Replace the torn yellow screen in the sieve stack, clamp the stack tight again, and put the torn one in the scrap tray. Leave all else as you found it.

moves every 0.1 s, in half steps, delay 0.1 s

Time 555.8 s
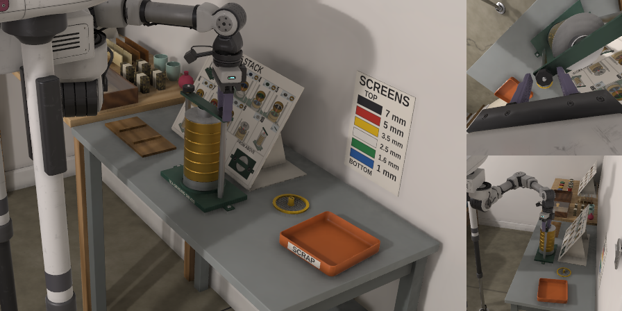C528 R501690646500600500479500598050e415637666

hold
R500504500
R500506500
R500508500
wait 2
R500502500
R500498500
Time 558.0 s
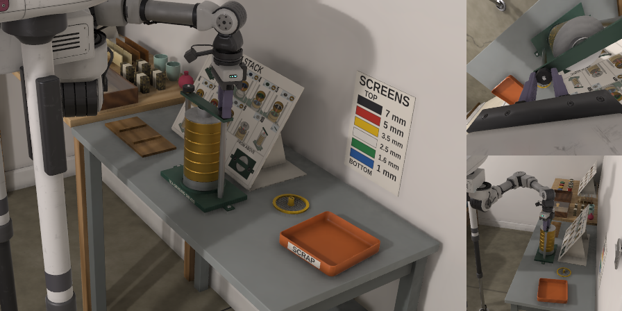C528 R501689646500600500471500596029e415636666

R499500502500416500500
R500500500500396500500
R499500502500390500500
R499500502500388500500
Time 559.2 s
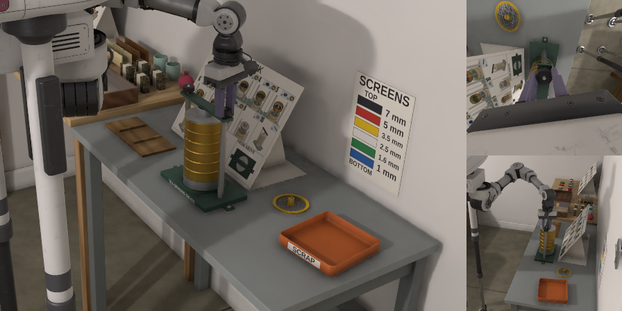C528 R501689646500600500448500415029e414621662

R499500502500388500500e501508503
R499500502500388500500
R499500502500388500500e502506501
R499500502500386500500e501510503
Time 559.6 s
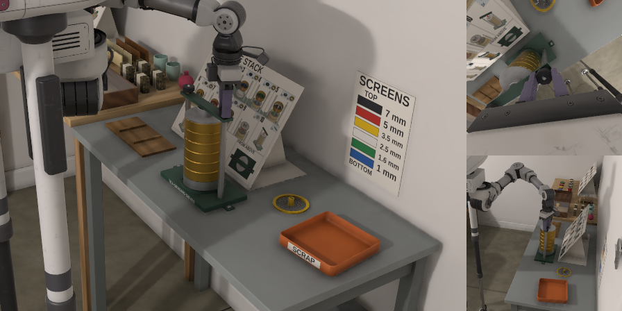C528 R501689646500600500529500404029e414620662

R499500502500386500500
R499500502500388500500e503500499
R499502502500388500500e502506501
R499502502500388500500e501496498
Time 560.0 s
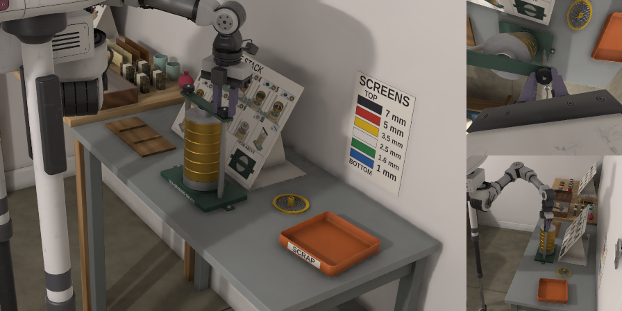C528 R501689646500600500591500459029e414621662

R500502500500388500500e502504501
R500502500500388500500
R500502500500388500500e503478492
R499502502500394500514
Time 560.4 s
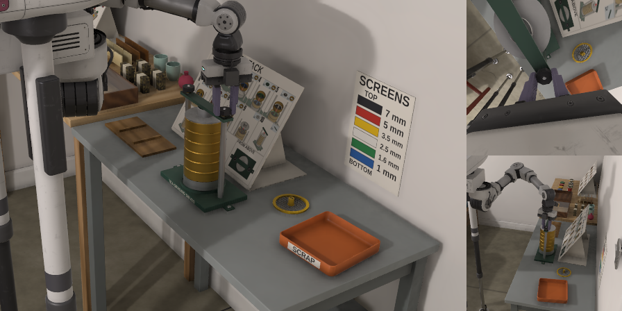C528 R501689646500600500591500541029e414620662

R499502502500434500510
R499502502500476500500
hold
hold
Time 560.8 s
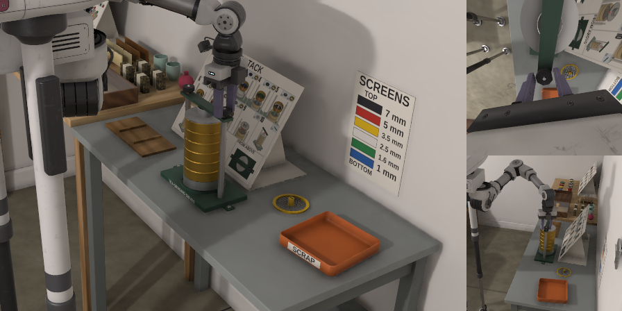C528 R501689646500600500559500581039e414616660

hold
R501498498500548500500
R500498500500596500500
R500500500500612500500
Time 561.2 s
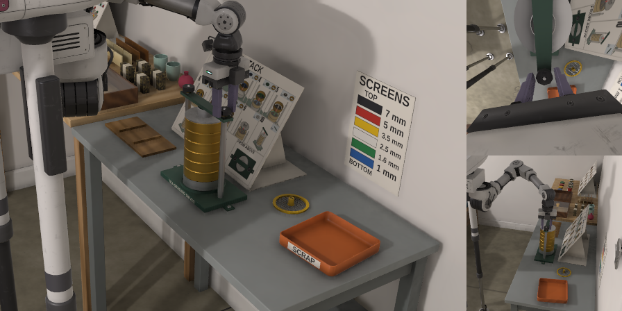C528 R501689646500600500577500564039e414617661

R500500500500612500500e499540513
R500500500500612500500
R500500500500612500500
R500500500500612500500
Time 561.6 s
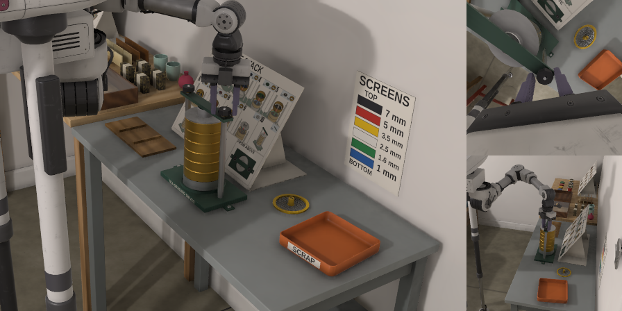C528 R501689646500600500599500485039e414625663

R500500500500612500500
R500500500500610500500
R500500500500610500500e503532507
R500500500500612500500
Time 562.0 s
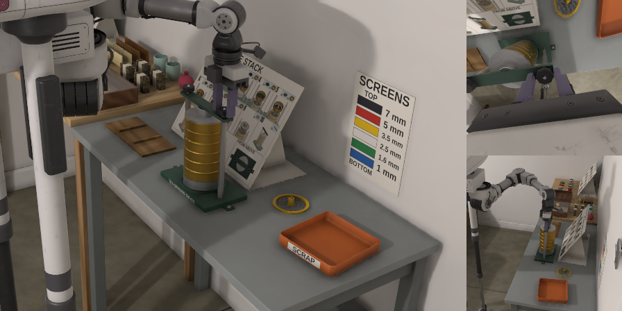C528 R501689646500600500554500416039e414631665

R500500500500612500500
R500500500500612500500
R500500500500612500500
R500500500499612502500
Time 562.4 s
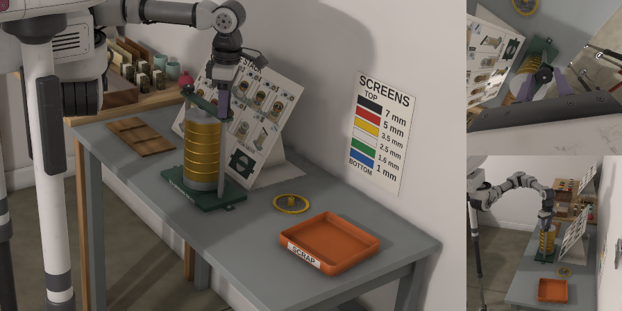C528 R501689646500600500473500404039e414637666

R500500500499612502500
R500500500500612500500e505528503
R498500499500612500500
R500502500500612500500
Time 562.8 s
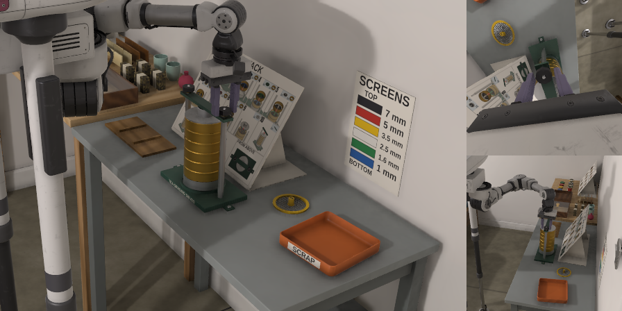C528 R501689646500600500410500457039e415642666

R500500500500610500500e498492499
R500500500500610500500e497480498
R500500500500612500500
R500500500500612500500
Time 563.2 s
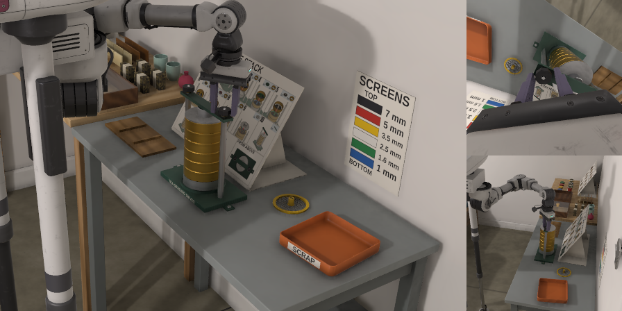C528 R501689646500600501408500538039e415642666

R500500500499612502500
R500500500499612502500
R500500500498604499480
R500500500500564500500
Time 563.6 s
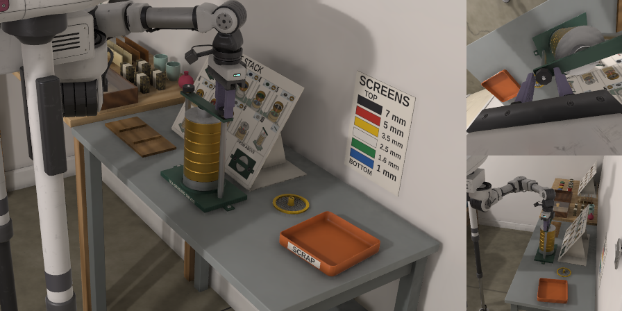C528 R501689646499600500467500594039e416645667

hold
hold
R500500500500490500500
R499500502500450500500
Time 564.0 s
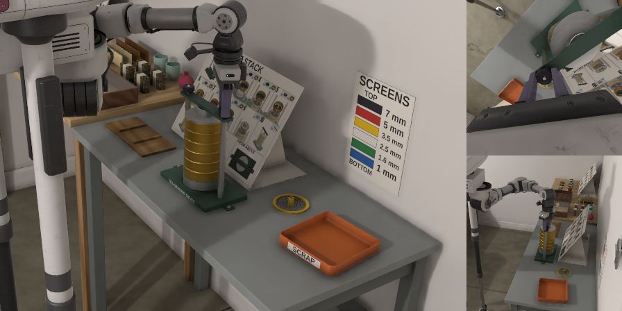C528 R501689646499600500484500599029e416646667

R499500502500410500500
R499500502500392500500
R499500502500388500500
R499500502500386500500
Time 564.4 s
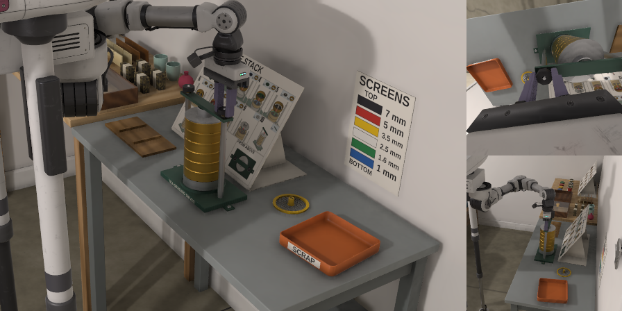C528 R501689646500600500427500569029e416643667

R499500502502386501500
R498500503502388501500
R498500503502388501500e497484498
R498500503502386501500
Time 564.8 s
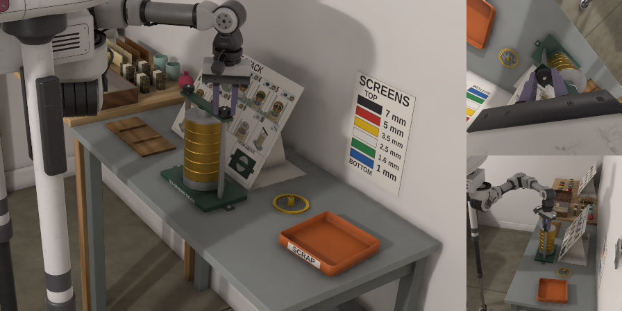C528 R501689646500600500400500491029e415639666

R498500503502386501500
R496500502502388501500
R496500502501388503500
R496500502501388503500
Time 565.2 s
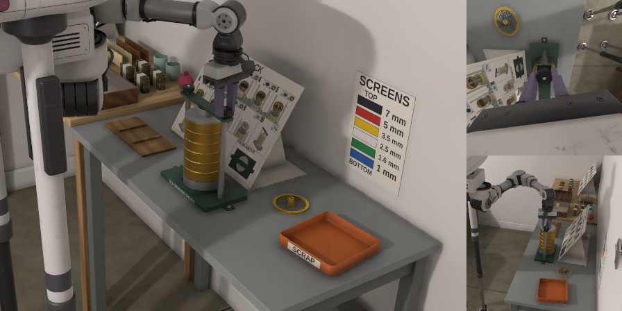C528 R501689646500600500440500420029e414634665

R496500502501386503500
R496500502501386503500
R494502501501388503500
R494502501501388503500
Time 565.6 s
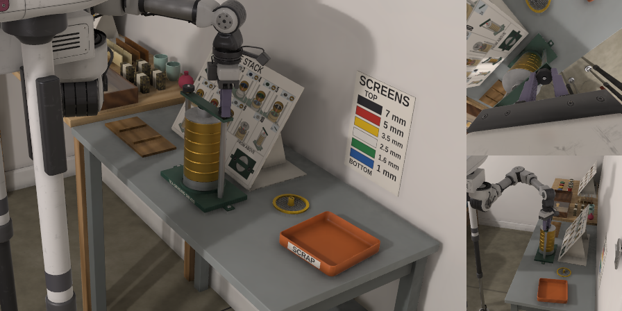C528 R501688646501600500520500402029e414628664

R494502501499386502500
R496502500499386502500
R496502500499388502500e502482494
R496502500499388502500e502504501
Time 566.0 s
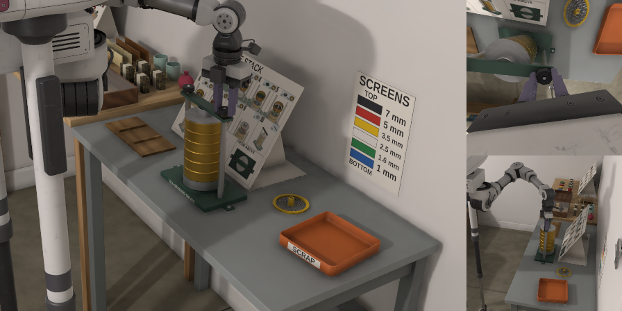C528 R501688646501600501587500450029e414620662

R496502500499388502500e500500500
R497502501499388502500e501506503
R498502499499388502500e501506503
R498502499499386502500
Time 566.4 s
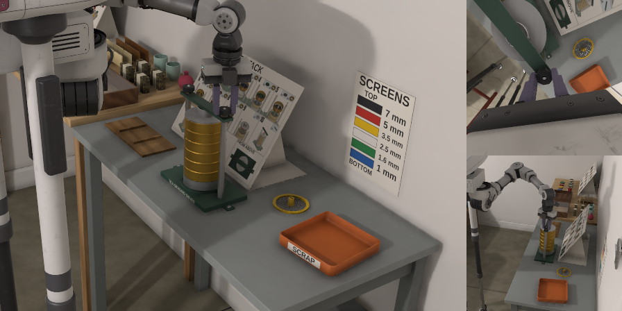C528 R501688646500600501595500531029e414621662

R498502499499396502515
R498502499499436502510
R500502500499476502500
hold
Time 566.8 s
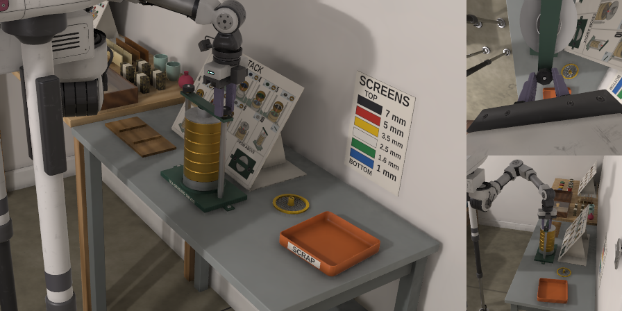C528 R501689646500600501560500580038e414616660

R500500500
hold
hold
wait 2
R500498500499548497500e493524507
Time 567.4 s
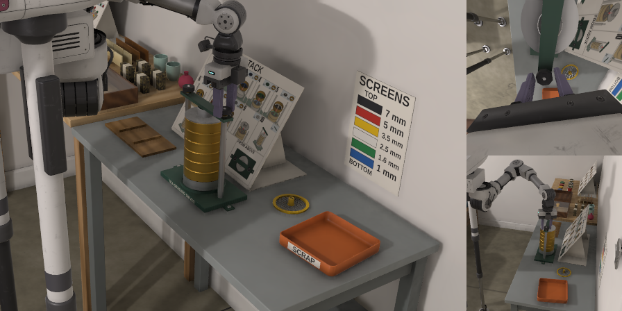C528 R501689646499600500559500580039e414616660

R500498500499594497500
R500500500500610500500
R500500500500612500500
R500502500500612500500
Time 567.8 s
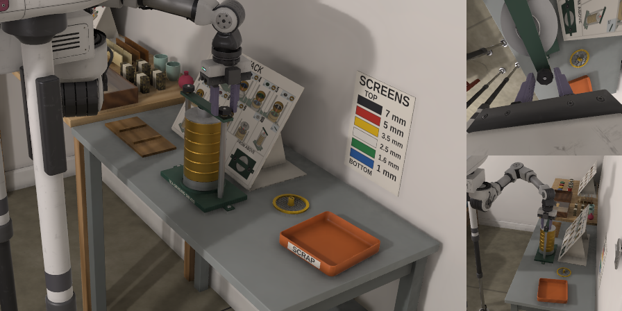C528 R501688646500600500593500537039e413622662

R500500500500612500500
R500500500500612500500e504536509
R500500500500612500500
R500500500500612500500
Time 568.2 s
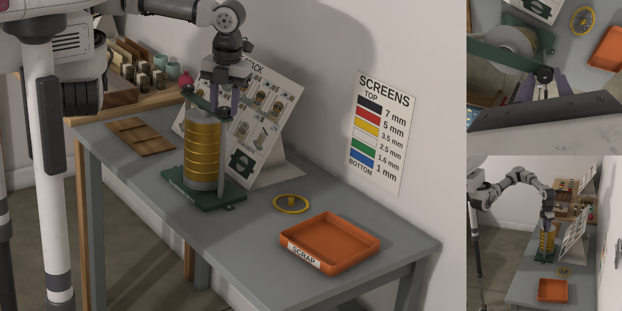C528 R501688646500600500589500454039e414629664

R500500500500610500500
R500500500500610500500
R500500500500612500500
R500500500500612500500
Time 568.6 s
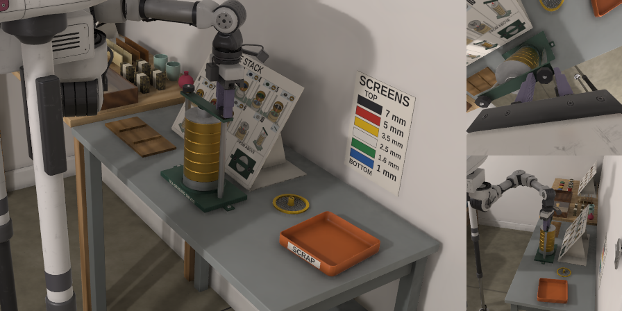C528 R501688646500600500525500403039e414635665

R500500500500612500500
R500502500498612499500e502530504
R500500500498612499500
R500500500500612500500
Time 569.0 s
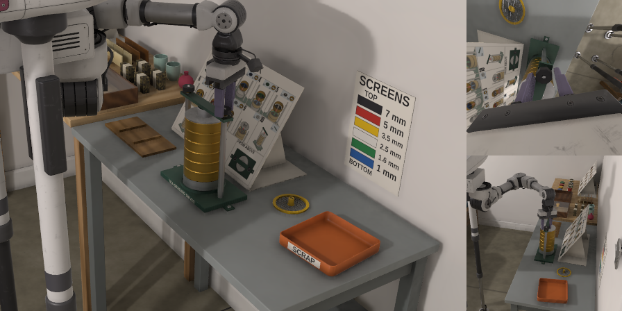C528 R501688646500600500444500417039e415640666

R501500498500612500500
R500500500500612500500
R500500500500610500500e498488499
R500500500500610500500
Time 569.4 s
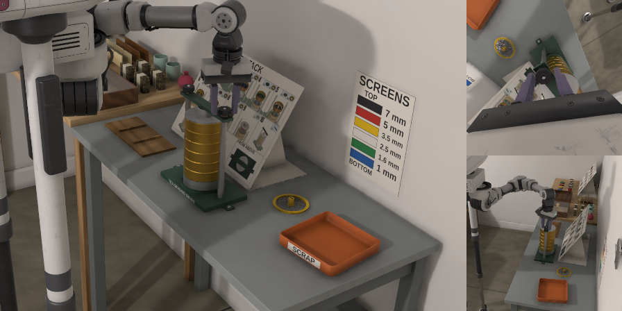C528 R501688646500600500401500487039e415644667

R500500500500612500500
R500502500500612500500
R500500500500612500500e500500500
R500498500500612500500e494478498
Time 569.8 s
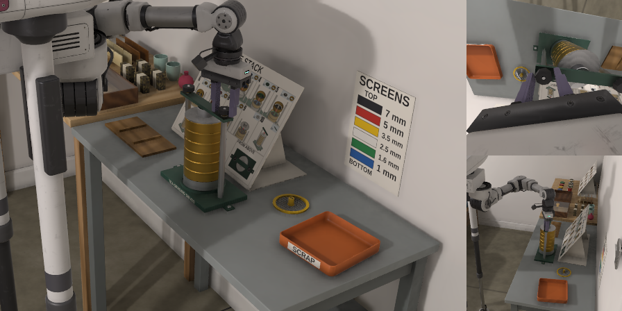C528 R501689646500600500424500565039e415644667

R500500500500604500480
R500500500500564500500
hold
hold
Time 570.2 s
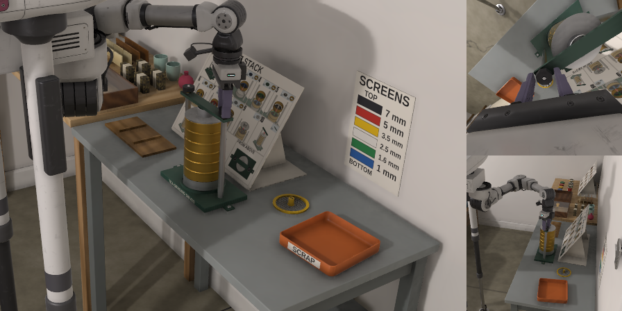C528 R501688646500600500484500599039e415642667

R500500500500490500500
R499500502500450500500
R499500502500410500500
R499500502500392500500
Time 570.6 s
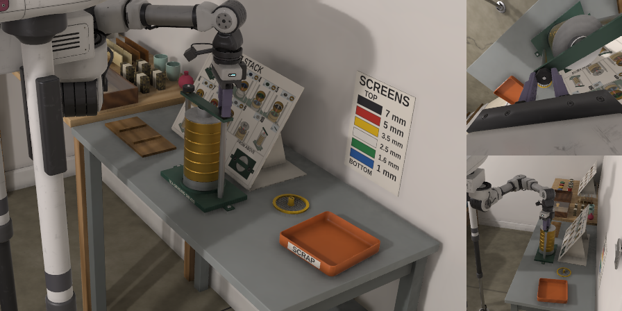C528 R501688646500600500470500595029e415642666

R499500502500388500500
R499500502500388500500
R499500502500386500500
R499500502500386500500
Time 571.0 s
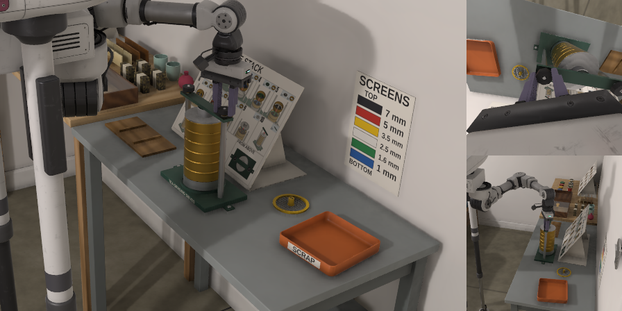C528 R501688646500600500410500543029e414637666

R498500503500388500500
R498500503500388500500
R498500503500386500500
R498500503499386502500
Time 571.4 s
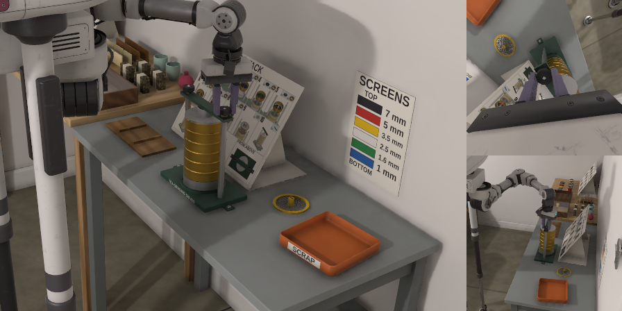C528 R501688646500600500408500461029e414632665

R498500503499388502500
R496500502499388502500
R496500502499386502500
R496500502499386502500
